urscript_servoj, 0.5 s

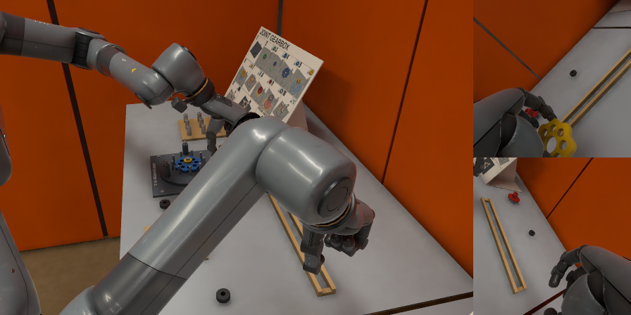R joints 0 37 25 120 54 -93 -12, 479 -441 162, 0 0 -100, 96 28 0, 15, tips 17 24 108, 26 68 109, 6 44 75, -13 40 67. L joints 61 35 -71 111 34 -74 63, 542 -69 130, 4 4 -100, -90 44 -1, 41, tips 16 -9 124, 27 -87 125, 6 -44 64, -13 -42 57. Torso joints 646. Base. Camera 170 -708 559, 44 73 -52, 86 -51 0
servoj([-0.0023, 0.6543, 0.4426, 2.1006, 0.9383, -1.6164, -0.2052]) # right
rq_move(215) # right
set_thumb([0.017, 0.024, 0.108]) # right
set_index([0.026, 0.068, 0.109]) # right
set_middle([0.006, 0.044, 0.075]) # right
set_ring([-0.013, 0.040, 0.067]) # right
servoj([1.0648, 0.6135, -1.2315, 1.9412, 0.5893, -1.2940, 1.0926]) # left
rq_move(147) # left
set_thumb([0.016, -0.009, 0.124]) # left
set_index([0.027, -0.087, 0.125]) # left
set_middle([0.006, -0.044, 0.064]) # left
set_ring([-0.013, -0.042, 0.057]) # left
set_torso([0.646])
set_base([0.000, 0.000, 0.0000])

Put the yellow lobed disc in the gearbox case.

servoj([-0.0014, 0.6555, 0.4428, 2.0983, 0.9383, -1.6160, -0.2062]) # right
set_index([0.025, 0.067, 0.109]) # right
set_middle([0.006, 0.044, 0.074]) # right
servoj([0.8109, 1.0116, -1.2173, 2.2299, 0.4902, -1.1206, 0.9742]) # left
rq_move(187) # left
set_thumb([0.019, -0.029, 0.122]) # left
set_index([0.026, -0.067, 0.123]) # left
set_ring([-0.013, -0.041, 0.057]) # left
